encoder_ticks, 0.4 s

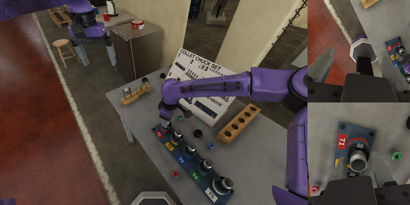R joints 119 24 56 104 -46 -77 28, 463 -67 959, 1 0 -100, 87 -48 0, 50. L joints 153 12 24 69 15 -108 52, 548 203 1232, 0 0 -100, 0 -100 0, 94. Torso joints 762. Base. Head 0 49. Camera 129 0 1475, 66 0 -75, 0 -100 0
3405,2322,2690,3236,1527,1174,2367,50,3785,2180,2317,2834,2214,815,2641,94,762,0,0,2048,2047,2602

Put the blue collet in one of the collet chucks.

3491,2397,2681,3302,1584,1127,2403,50,3785,2178,2318,2834,2215,815,2642,94,762,0,0,2048,2047,2602
